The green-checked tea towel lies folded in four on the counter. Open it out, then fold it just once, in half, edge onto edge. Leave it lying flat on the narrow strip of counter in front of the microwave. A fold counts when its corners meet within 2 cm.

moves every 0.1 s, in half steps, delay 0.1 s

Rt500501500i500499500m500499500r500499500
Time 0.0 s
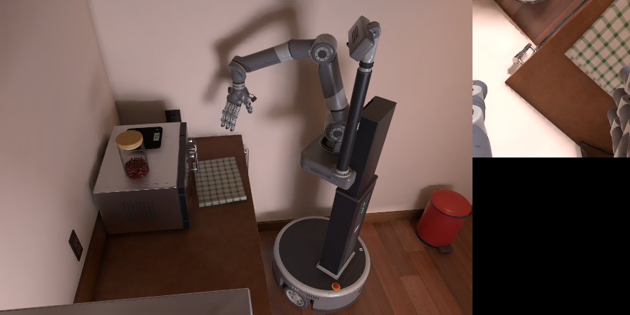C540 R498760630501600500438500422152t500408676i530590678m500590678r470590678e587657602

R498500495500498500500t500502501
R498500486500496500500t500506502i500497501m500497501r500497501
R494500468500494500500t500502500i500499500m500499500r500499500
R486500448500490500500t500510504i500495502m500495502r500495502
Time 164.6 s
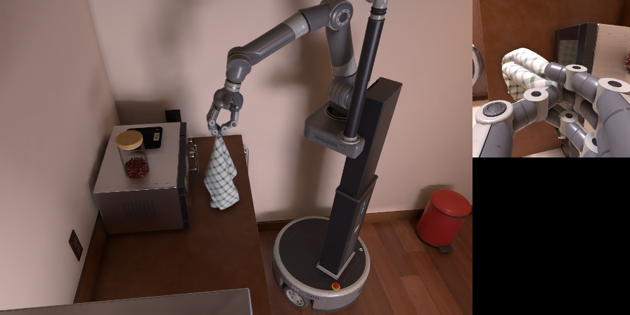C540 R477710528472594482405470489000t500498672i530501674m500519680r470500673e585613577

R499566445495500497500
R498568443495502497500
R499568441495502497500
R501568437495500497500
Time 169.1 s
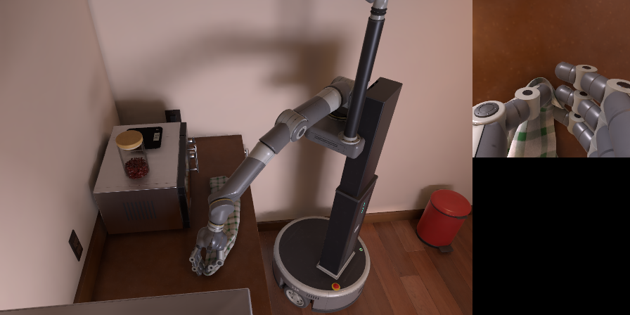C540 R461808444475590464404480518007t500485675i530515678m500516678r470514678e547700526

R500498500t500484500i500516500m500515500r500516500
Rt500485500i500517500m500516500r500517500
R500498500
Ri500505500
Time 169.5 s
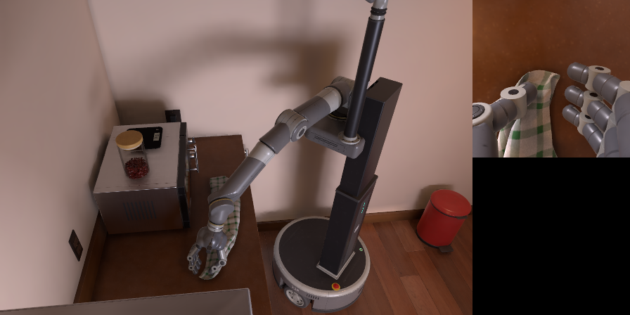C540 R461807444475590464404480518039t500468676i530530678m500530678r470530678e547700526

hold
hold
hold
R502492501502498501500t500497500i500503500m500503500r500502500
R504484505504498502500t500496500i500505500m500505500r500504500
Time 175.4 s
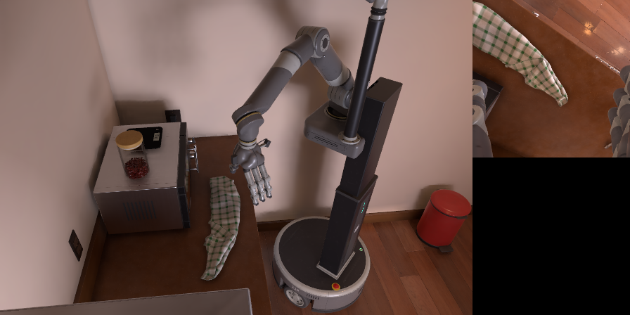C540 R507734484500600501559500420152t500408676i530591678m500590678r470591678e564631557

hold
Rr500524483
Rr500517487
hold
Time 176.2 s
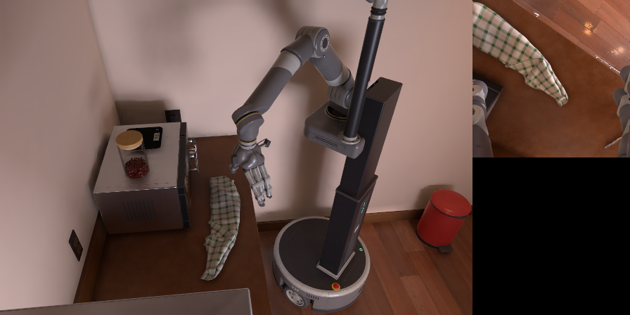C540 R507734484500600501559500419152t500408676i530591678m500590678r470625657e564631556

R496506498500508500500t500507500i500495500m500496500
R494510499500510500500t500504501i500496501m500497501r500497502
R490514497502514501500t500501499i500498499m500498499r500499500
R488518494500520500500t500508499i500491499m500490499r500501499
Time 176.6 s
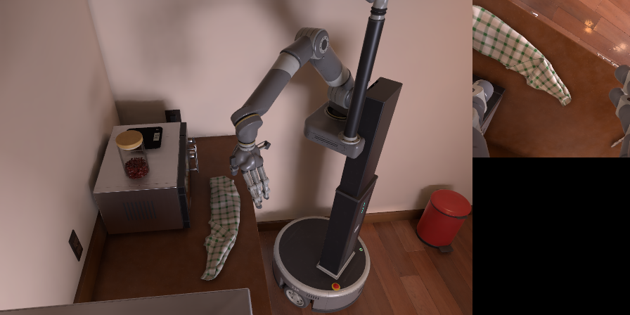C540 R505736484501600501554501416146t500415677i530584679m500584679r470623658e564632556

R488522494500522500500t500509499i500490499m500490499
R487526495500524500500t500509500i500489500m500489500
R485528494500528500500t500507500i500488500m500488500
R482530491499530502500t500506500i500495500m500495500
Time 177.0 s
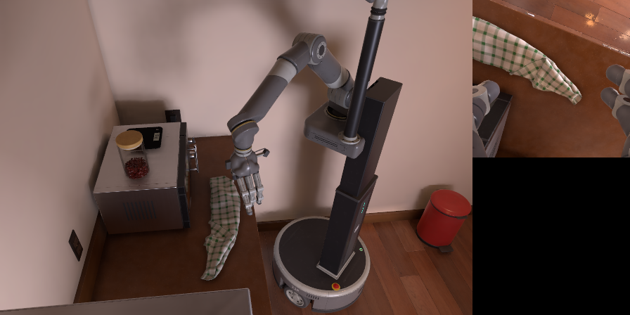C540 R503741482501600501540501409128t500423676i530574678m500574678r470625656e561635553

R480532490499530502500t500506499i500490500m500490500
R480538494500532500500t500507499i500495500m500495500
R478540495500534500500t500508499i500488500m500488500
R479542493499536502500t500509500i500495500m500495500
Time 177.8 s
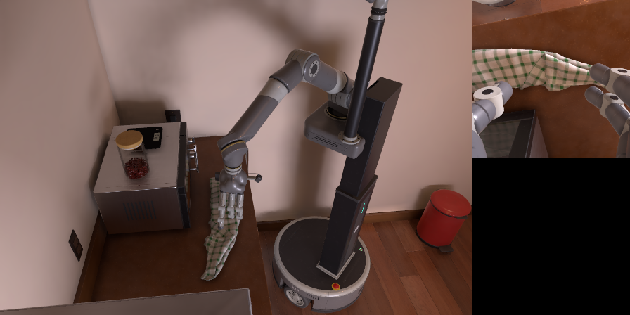C540 R493757478501600501489501401091t500439676i530554678m500553678r470625656e555647544

R480540494498532499500t500509500i500488500m500488500
R484540492499530502500t500509500i500495500m500490500
R484540492499530502500t500511500i500490500m500488500e496532478
R480540494499528502500t500512500i500495500m500495500
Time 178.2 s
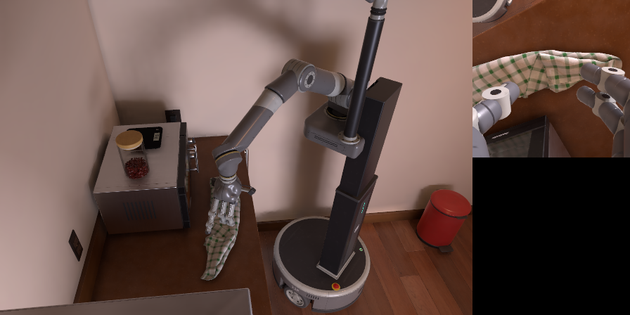C540 R488768476501600501462501408068t500449676i530542678m500541678r470625656e552655540

R479540496499524502500t500512500i500488500m500490500
R483538498500520500500t500512500i500489500m500495500
R485536499500518500500t500512500i500494500m500495500
R488536498499516502500t500505500i500495500m500495500
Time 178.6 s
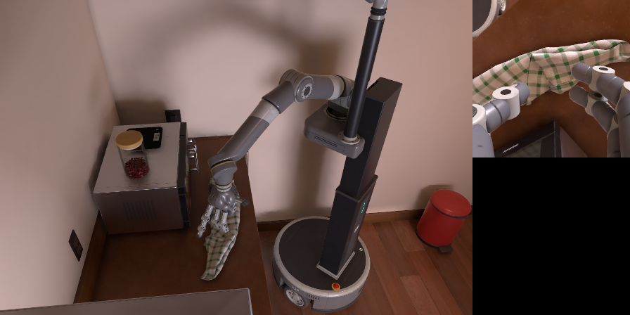C540 R483776475502600501446501416047t500462676i530530678m500532678r470625656e550663536

R488540498499516502500t500505500i500498500
R488542496500516500500t500504499i500496499m500497499r500498501
R488546496500516500500t500511497i500491498m500493498r500493506
R488546498499516502500t500503499i500498499m500498499r500500501
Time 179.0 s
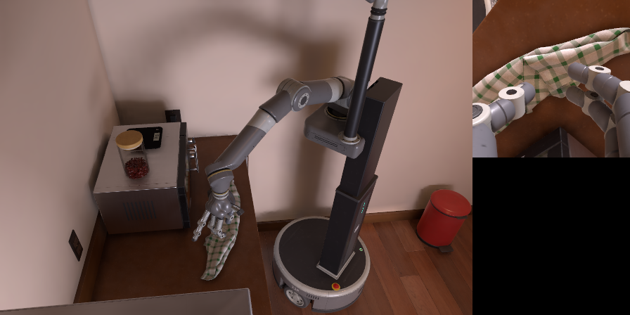C540 R480786474502600501435502424036t500469676i530527678m500528678r470624658e548671534

R488544501499514502500t500507498i500496499m500494499r500497503
R489540499497512501500t500497501i500505501m500502501r500504497
R492538498498512499500
R492534498500510500500
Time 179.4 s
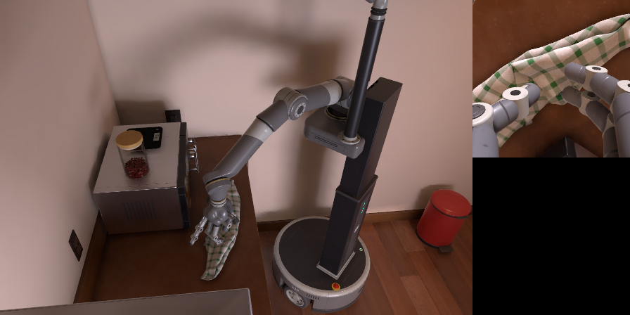C540 R477795474502600500427501431028t500473674i530525677m500525677r470623658e545680532

R493526501499508502500t500498501m500502501
R496516500
R497508501500502500500
hold
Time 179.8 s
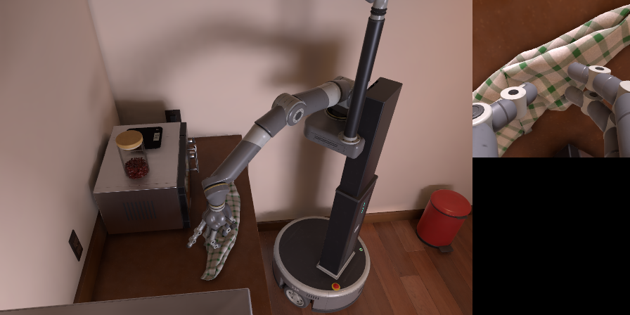C540 R476800474501600500424501435034t500470676i530527678m500527678r470625657e544685532

hold
hold
hold
hold
R500502500
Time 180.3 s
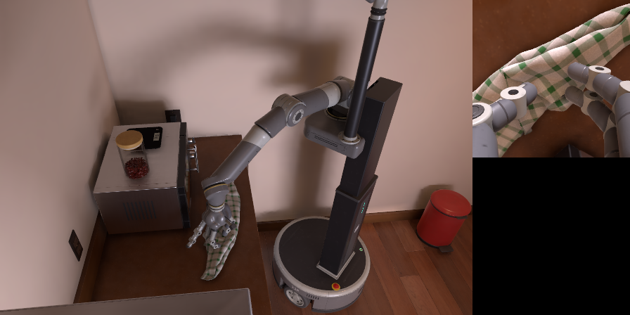C540 R476801474501600500424501435034t500470676i530527678m500528678r470625657e544686531

R500508500
R500510500
R498510499
R500510500
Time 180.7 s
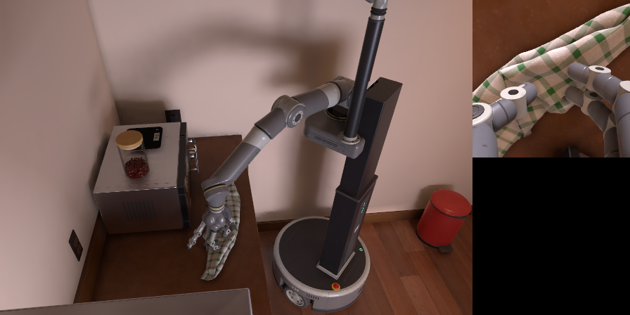C540 R475802474502600500424501435034t500470676i530527678m500528678r470625657e544688531

R501512503
R499510502
R499510502
R500512500
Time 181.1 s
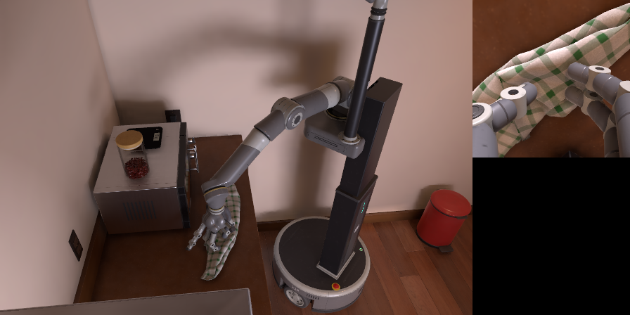C540 R475805474502600500424501435034t500470676i530527678m500528678r470625657e543690531

R502512501
R502510501
R503508499
R501508498
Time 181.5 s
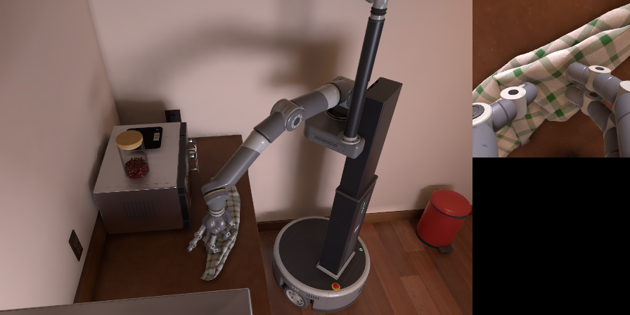C540 R475807474502600500424501435034t500470676i530527678m500528678r470625657e543691531

R501510498
R500512500
R500512500
R502510501
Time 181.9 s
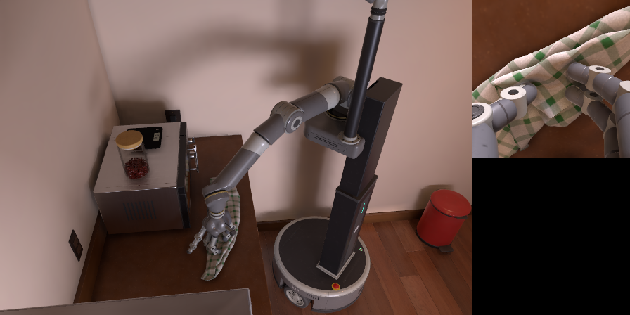C540 R475810474502600500424501435034t500470676i530527678m500528678r470625657e543693531

R502508501
R502506501
R502506501
hold
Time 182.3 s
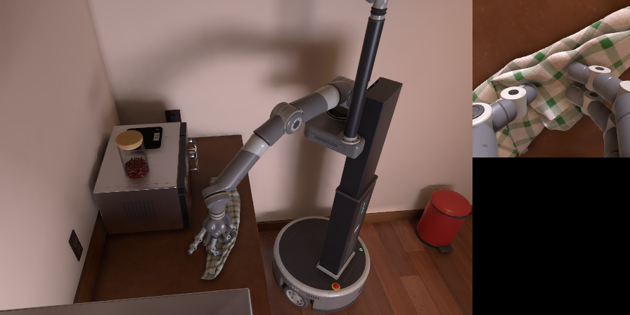C540 R476811474501600500424501435034t500471676i530527678m500528678r470625657e543695531

R500504500
R500504500
R500506500
R500500500
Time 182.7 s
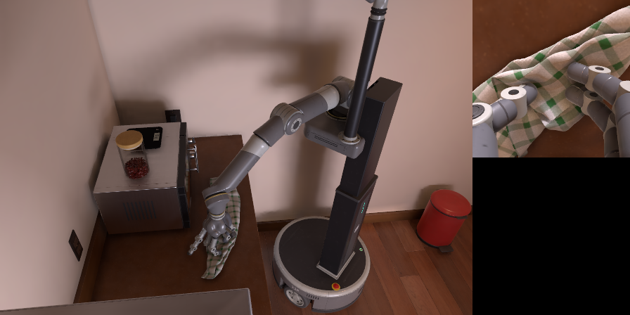C540 R476812474502600500424501435034t500471676i530527678m500528678r470625657e543695531

Rt500499501i500501501
hold
hold
Rt500499500
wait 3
Ri500502500
hold
Rt500501500i500499500m500499500
Rt500505499i500496499m500495499r500498502
R500502500t500510497i500492498m500492498r500494505
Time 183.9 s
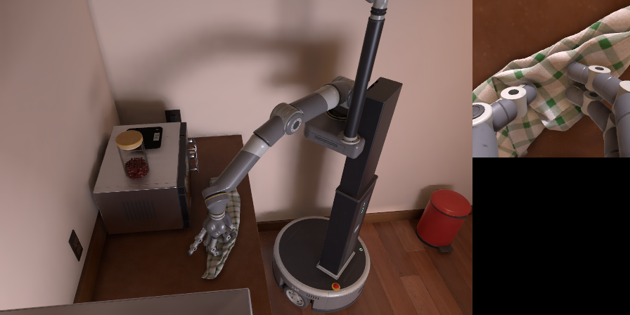C540 R476812474502600500424501435034t500470676i530527678m500527678r470625657e543695531

Rt500512496i500491497m500491497r500491508
Rt500509497i500493498m500493498r500492507
Rt500503500i500497500m500497500r500492506
Rt500499501i500500501m500501501r500492506
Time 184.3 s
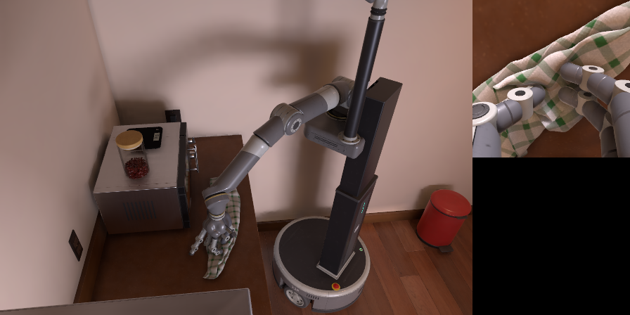C540 R476812473502600500424501435014t500481673i530518675m500518676r470617664e543696531

R501502503t500497502i500501502
Rr500501499
R500502500i500501501m500502501r500505496
Rt500498501r500508494
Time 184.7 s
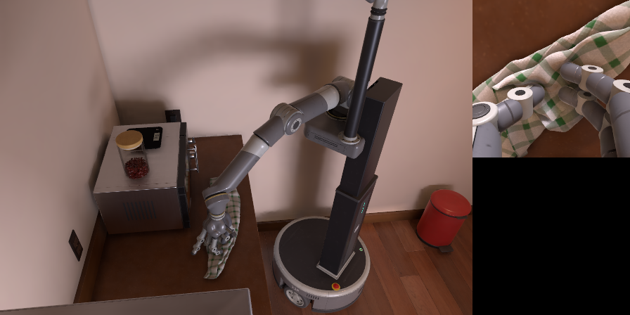C540 R476812474501600500424501435016t500479674i530519677m500519677r470608670e543696531

Rr500510493
Rt500498501i500502501r500511492
Rt500497501m500502501r500509493
Rt500498501r500509492
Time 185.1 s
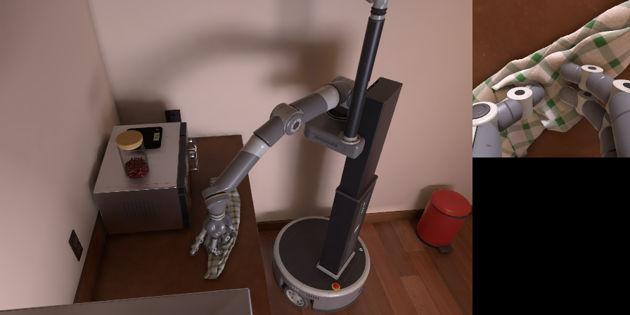C540 R476812474502600500424501435018t500479675i530519677m500520677r470616665e543696531

Rt500498501i500503501r500505496
Rt500498501i500502501r500505496
Rt500503500i500498500m500498500r500502498
Rt500507498i500495499m500495499r500497502
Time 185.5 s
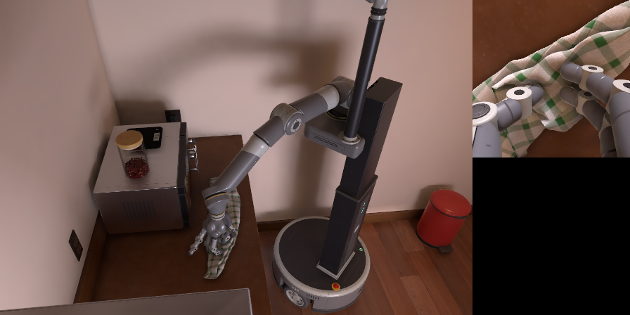C540 R476812474502600500424501435019t500478675i530519677m500520677r470623659e543696531

Rt500510497i500492498m500492498r500493506
Rt500509497i500493498m500492498r500492506
Rt500507497i500494498r500494505
Rt500505499i500495499m500496499r500494504
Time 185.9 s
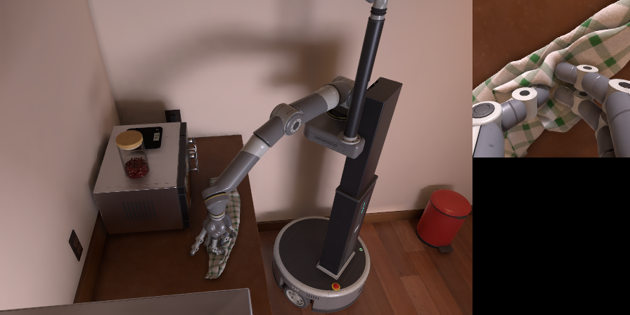C540 R476812474502600500424501435003t500486673i530513676m500513676r470614666e543696531

Rt500504499m500497499r500493504
Ri500497500
R500502500t500503500i500497500m500497500r500494504
Rt500503500r500493504
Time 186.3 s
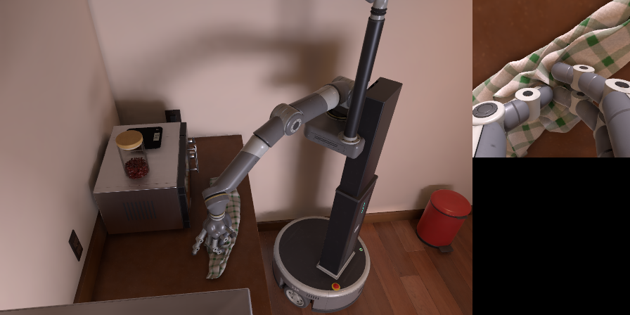C540 R476813474502600500424501435000t500490672i530509675m500511675r470606671e543696531

R502502501m500497500
Rt500502500r500497501
Rt500500501i500501501m500499500r500498501
Ri500500501m500499500r500498501
Rt500502499i500498500m500497499r500497501
Rt500504499i500497499m500496499
Rt500505498i500497499m500495499r500498501
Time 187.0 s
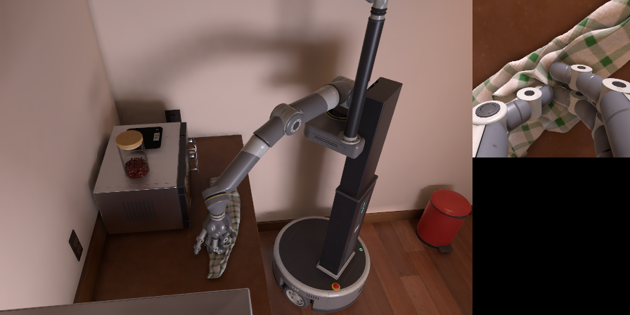C540 R476813474501600500424501435000t500491673i530506675m500509676r470597675e543696531

Ri500497499m500495499r500498501
hold
Rt500505498m500494498
Rr500499500
Ri500498500
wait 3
R502498501
R502494501499500502500
R502488501
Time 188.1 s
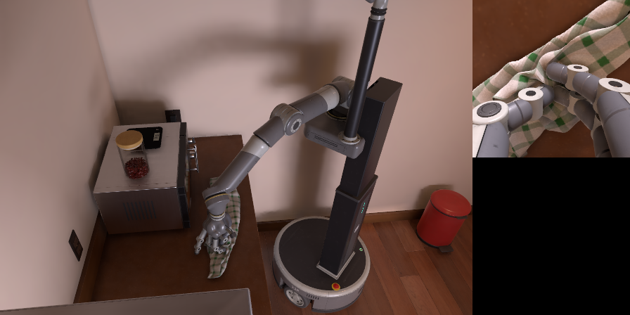C540 R476813474501600500424501435000t500492673i530503675m500509676r470595676e543696531

R502478501m500493498
R503470504
R504466505
R506462505i500499500
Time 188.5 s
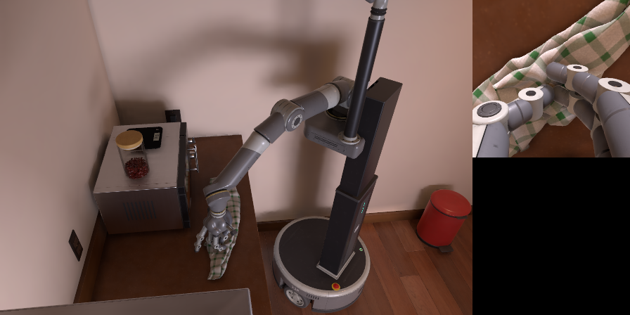C540 R476809474501600499424500435000t500492673i530502675m500509677r470595676e543690531

R506462505t500505498
R498510499
Rt500506498
hold
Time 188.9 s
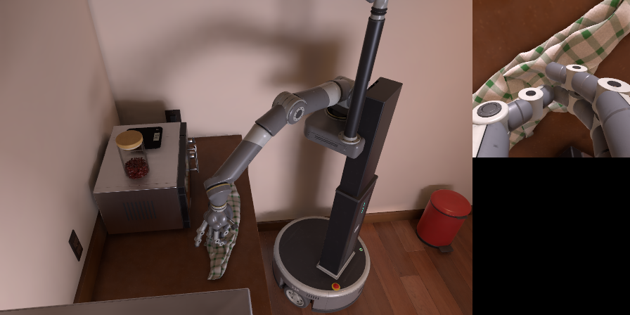C540 R477802475500600499424499435000t500492673i530502675m500509677r470595676e544686532

hold
Ri500499500m500492497
Rm500493497r500501500
R500498500t500500499i500505501m500497499r500510495
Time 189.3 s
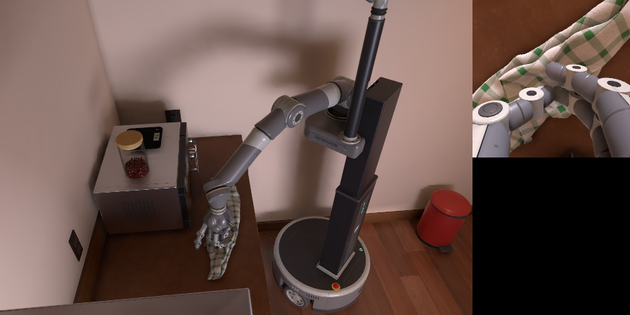C540 R476805474501600500424500435000t500493673i530501675m500509677r470595676e544688531

R500494500t500493501i500511502m500503500r500520489
R502488501t500481503i500522503m500515501r500522486
R501490503t500491503i500511503m500507501r500519487
R500490500t500486502i500514502m500512501r500513490
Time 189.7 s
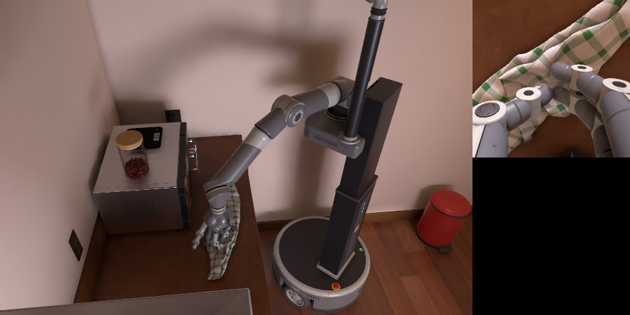C540 R476804474501600500424500435003t500487674i530511677m500513677r470612667e544687531

R500490500t500495500i500505500m500504500
R500490500t500487500i500512500m500512500
R502492501t500483500i500516500m500516500
hold
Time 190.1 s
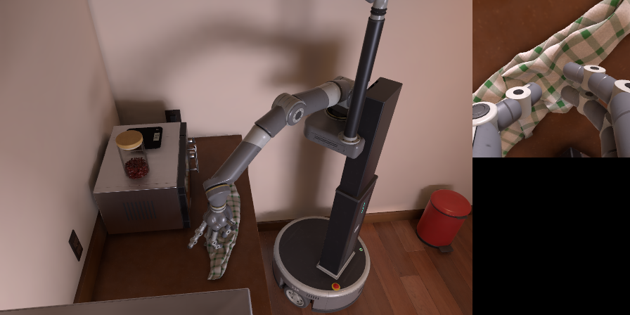C540 R476802474501600500424500435023t500476676i530522678m500522678r470624658e544685532

R500498500
hold
hold
R500504500499498502500t500500499m500499500
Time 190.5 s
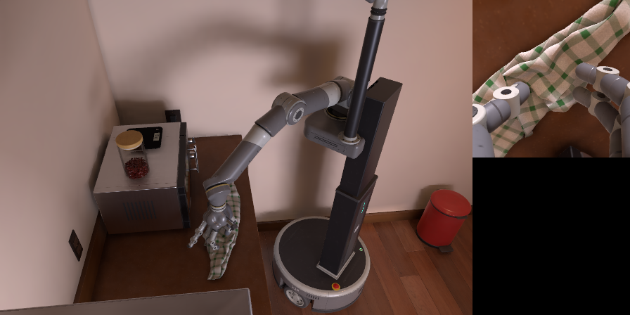C540 R476802474501600500424500435053t500461676i530537678m500537678r470624657e544685532

R501506498497496501500t500501500i500499500
R504510497497492501500t500505499i500496499m500497499r500499501
R504514497496490503500t500503500i500497500m500498500r500500499
R505516498496488503500t500504499i500497499m500497499r500499500
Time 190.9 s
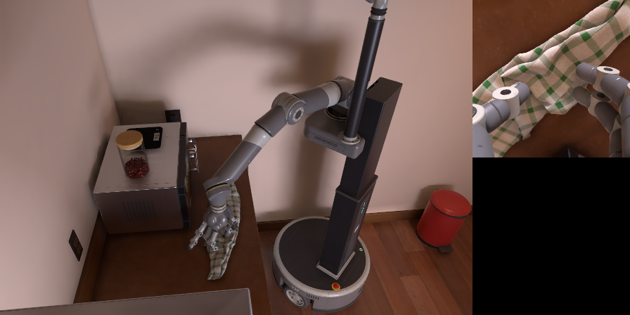C540 R477803474500600498426499433052t500461676i530537678m500536678r470624657e544685532

R505516498495488504500t500501500i500499500m500498500r500501499
R505514498495488504500t500503500i500497500m500498500r500503498
R505512498496488503500t500501500i500498500r500505496
R503510499498492504500t500503500i500498500m500498500r500503497
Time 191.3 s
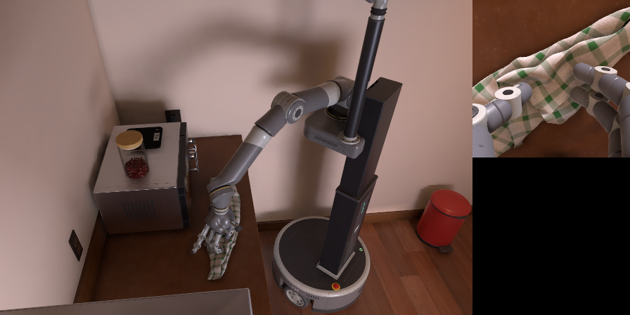C540 R478807473498600495433495426046t500464675i530534678m500534678r470621660e544684533

R502506501499494502500t500499500i500500501m500501500
R501502498t500500501i500500501m500499500r500501499
Ri500501500r500504497
Ri500500499
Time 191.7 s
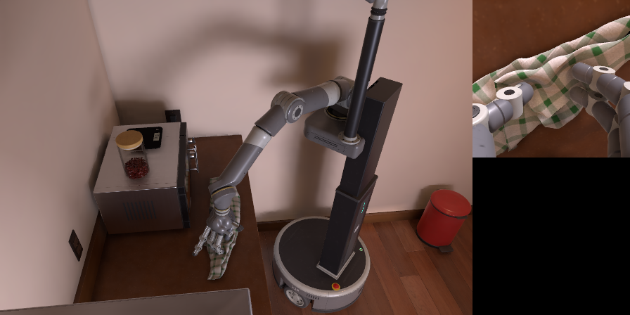C540 R478808473497600494437493423045t500465676i530533679m500533678r470622660e543684533

Rr500502498
hold
R499504502
R499508502
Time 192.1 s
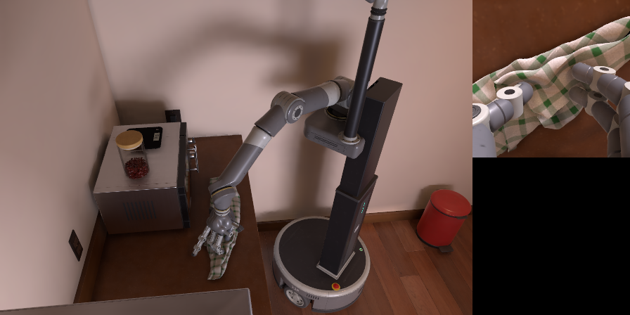C540 R478808473497600494437493423044t500465676i530533678m500532678r470625657e543684533

R499510502
R502510501
R502508501
R500506500t500500499
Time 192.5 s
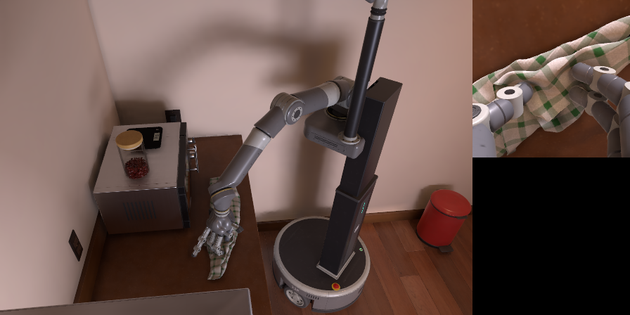C540 R478810473497600494437493423044t500465676i530533678m500532678r470625657e543685533

R500504500
R500504500
R500506500
R500506500
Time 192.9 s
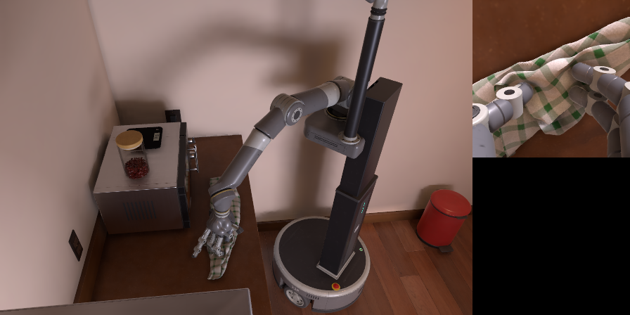C540 R478811473497600494437493423043t500465676i530532678m500532678r470625657e543686533

R500506500
R500500500
Rt500500501
hold
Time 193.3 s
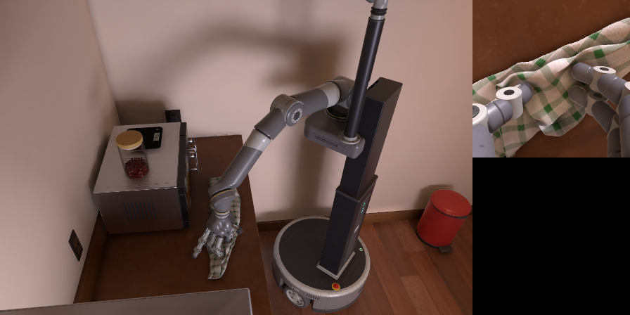C540 R478811473497600494437494423044t500465675i530532678m500532678r470625657e543687533

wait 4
R500504500
hold
hold
Rt500502500
R500504500t500507498i500496499m500496499r500496503
Rt500512497i500492498m500492498r500493506
Rt500514496i500490498m500490498r500493506
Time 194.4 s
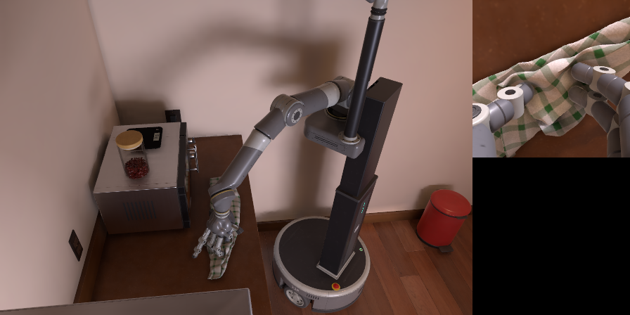C540 R478812473497600494437494423039t500468675i530531677m500531677r470623659e543687533

R500504500t500512497i500491498m500491498r500492506
Ri500494499m500493499r500492506
R500502500t500503500i500497500m500497500r500492506
R500502500t500499501i500500501m500500501r500492505
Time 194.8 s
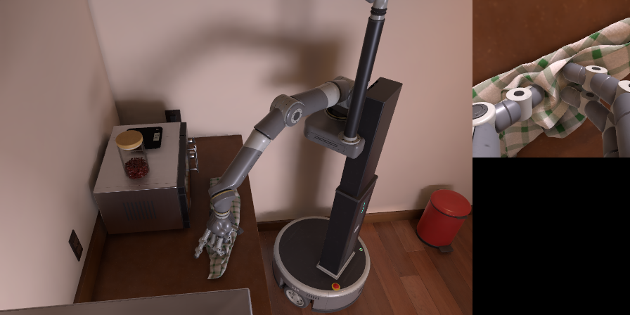C540 R478812473497600494437493423018t500480672i530522675m500521675r470613666e543687533

R500504500t500497502r500492505
Rt500497502i500501501m500502501r500493504
R500504500t500497502i500502501m500502501r500495503
Rt500496502r500501499
R502506501r500504498
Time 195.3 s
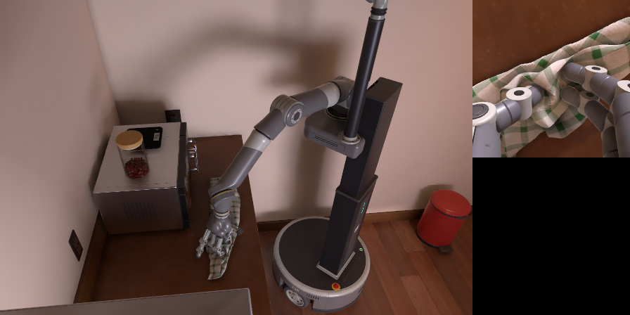C540 R478812473497600494437493423020t500479673i530523677m500522677r470604672e543688533

Rt500495502i500502501m500502501r500510494
Ri500501501r500515489
Rr500515489
Rt500497501r500512490
Rt500502500i500496499m500496499r500503498
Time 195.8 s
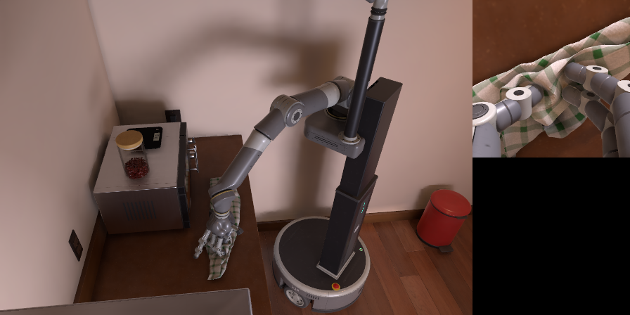C540 R478812473497600494437493423022t500478674i530524678m500524678r470618662e543688533

R502506501t500507498i500493498m500492498r500496504
Rt500509497i500491497m500490497r500493506
Rt500509498i500492498r500491507
Ri500494499m500494499r500492506
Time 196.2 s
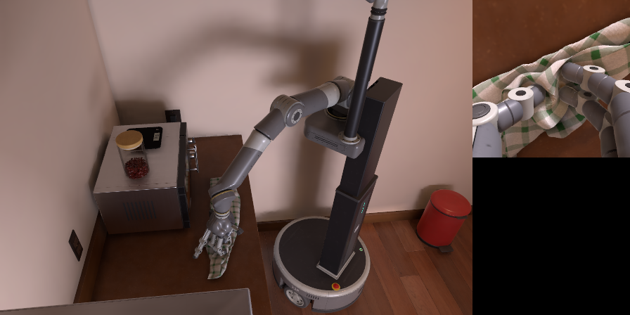C540 R478812473497600494437493423012t500482673i530519676m500518676r470619662e543688533

Rt500506499i500496499r500493505
Rt500505499i500496499m500495499r500495503
R500504500t500506499i500495499m500495499r500495503
R500506500m500495499r500495503
Rm500494499r500494503
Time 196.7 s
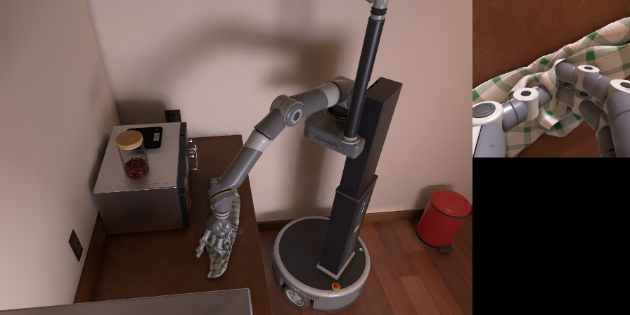C540 R478813473497600494437493423003t500488672i530513675m500514676r470607671e543688533

Rt500506498i500496499r500494503
Ri500496499m500493498
Rt500506498r500495502
R502504501t500506498r500495502
Ri500497500r500495502
R502506501m500493498r500496502
Rt500506498
Ri500497499m500492498
hold
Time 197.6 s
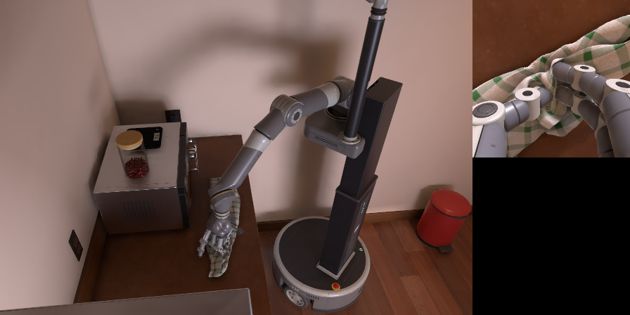C540 R478812473496600494437493423001t500489673i530510675m500514677r470595676e543687533

Rt500507498
Ri500497499
Rm500491497
Rt500507497i500496499
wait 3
Rt500508497
R500500500
hold
R502500501m500490497
